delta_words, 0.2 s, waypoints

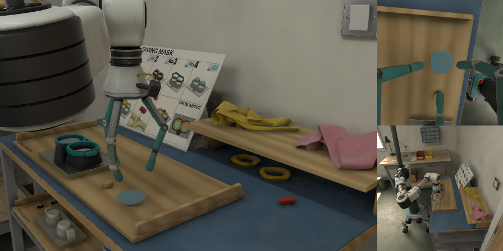R -116 294 707, -1 100 0, -97 -1 -25, 69, tips 0 -40 200, 36 21 200, -35 21 200. Base. Camera 380, 0 28 96, 100 -1 0

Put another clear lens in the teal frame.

R right 6 down 28 near 9 tipright 1 close 1t500500500i500500500m500500500 B500500500
